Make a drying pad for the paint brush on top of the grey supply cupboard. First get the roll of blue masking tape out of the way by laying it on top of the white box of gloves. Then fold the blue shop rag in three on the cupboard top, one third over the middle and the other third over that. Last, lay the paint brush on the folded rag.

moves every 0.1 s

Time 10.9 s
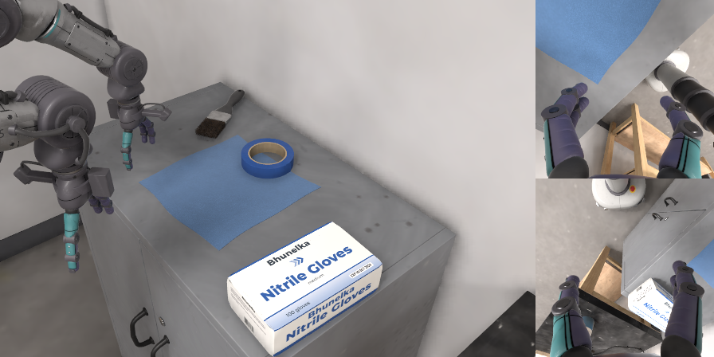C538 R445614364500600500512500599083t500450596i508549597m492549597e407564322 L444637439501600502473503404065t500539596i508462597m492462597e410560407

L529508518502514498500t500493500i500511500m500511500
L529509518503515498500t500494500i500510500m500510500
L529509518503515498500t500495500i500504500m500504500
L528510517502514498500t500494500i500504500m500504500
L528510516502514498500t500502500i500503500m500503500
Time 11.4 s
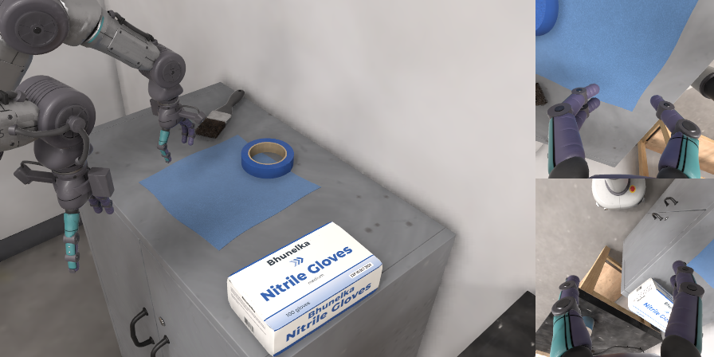C538 R445614364500600500512500599083t500450596i508549597m492549597e407564322 L459642449506600505449508415046t500530596i508472597m492472597e421566417

L527510516503514498500t500491499i500513498m500513498
L526509516503514499500t500501500i500501500m500501500
L527508516502514499500t500498500
L528507516502515498500t500499500
L528508517502515498500t500499500
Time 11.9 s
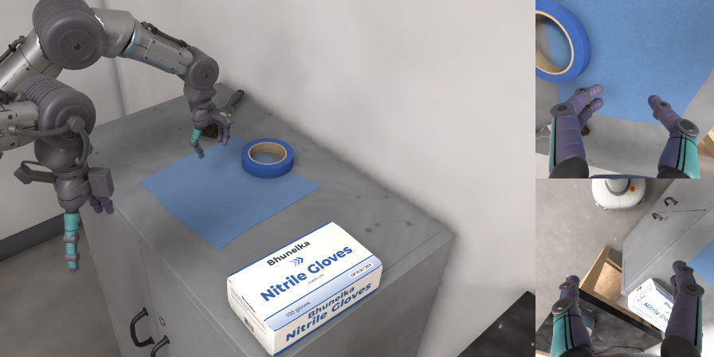C538 R445614364500600500512500599083t500450596i508549597m492549597e407564322 L474647457510599508428513432042t500527596i508474597m492474597e429576426

L527510518503514498500
L528510518503514498500
L528509517502514498500
L522506514502511498500
L515503511501508499500
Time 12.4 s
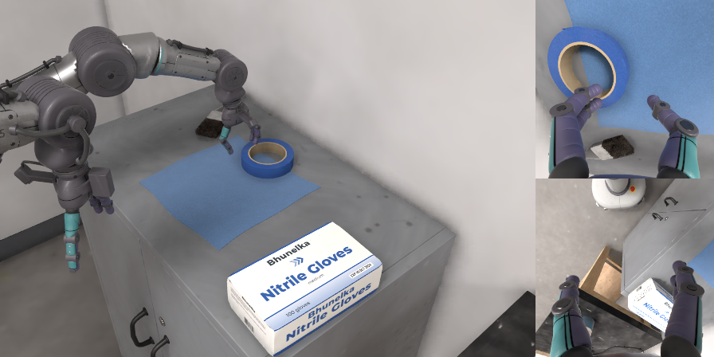C538 R445614364500600500512500599083t500450596i508549597m492549597e407564322 L488652466515599509415517451042t500527596i508474597m492474597e436592434

L508501505501505499500
L503500502
L500499500500500500500
hold
hold
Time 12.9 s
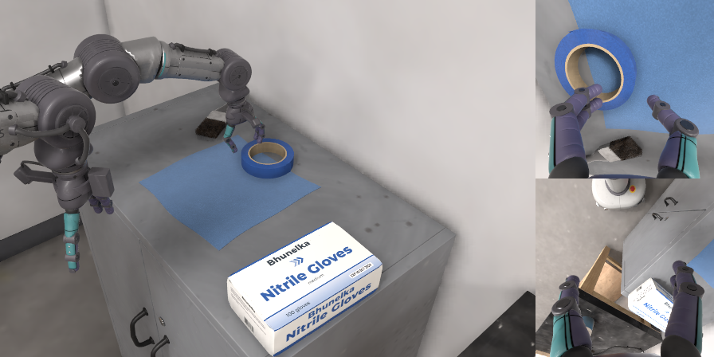C538 R445614364500600500512500599083t500450596i508549597m492549597e407564322 L489652467515598509413517453042t500527596i508474597m492474597e437595435

L501504500
L501508500
L501513500
L501517499
L502519499
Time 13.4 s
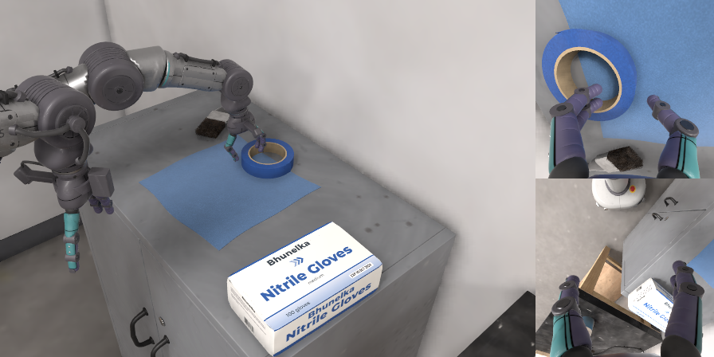C538 R445614364500600500512500599083t500450596i508549597m492549597e407564322 L490658467515598509413517453042t500527596i508474597m492474597e438599436

L501519499
L500515500
L499511500
hold
hold
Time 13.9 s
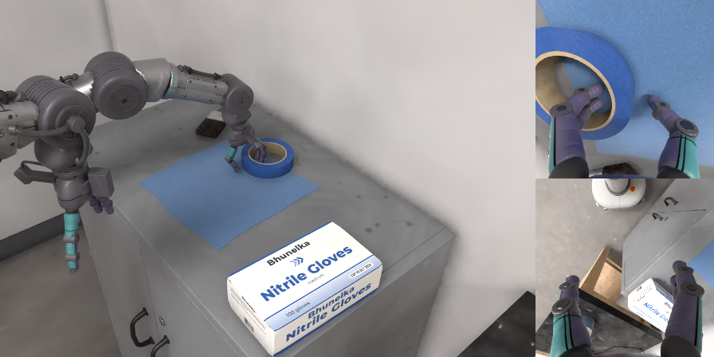C538 R445614364500600500512500599083t500450596i508549597m492549597e407564322 L490664466515598509413517453042t500527596i508474597m492474597e439603436

hold
L500500500t500497500i500504500m500504500
Lt500495500i500505500m500505500
Lm500505500
Lt500495500i500505500m500505500
Lt500494500i500505500m500505500
Lt500494500i500506500m500506500
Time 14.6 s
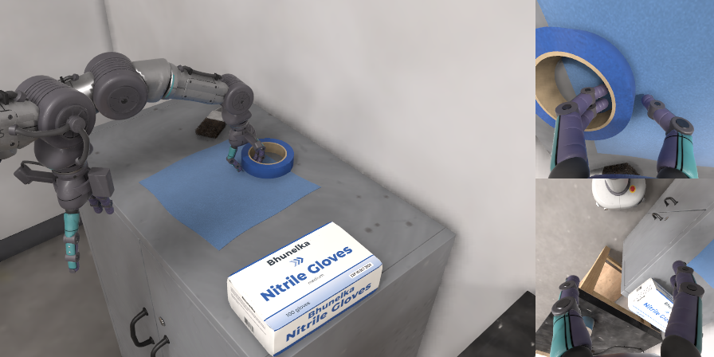C538 R445614364500600500512500599083t500450596i508549597m492549597e407564322 L490664466515598509413518453029t500521597i508480597m492480597e439603436

Lt500494500i500506500m500506500
Lt500494500i500506500m500506500
Lt500494500i500506500m500506500
Lt500494500i500506500m500506500
Lt500499499i500501499m500506499
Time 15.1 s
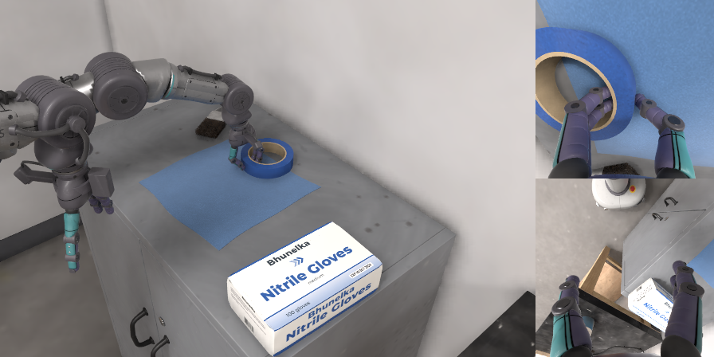C538 R445614364500600500512500599083t500450596i508549597m492549597e407564322 L490664466515598509413518453015t500514597i508486598m492488597e439603436

Lt500493497i500505498m500504498
Lt500484492i500512495m500511495
Lt500476487i500518492m500517492
Lt500476486i500520491m500519491
Li500520490
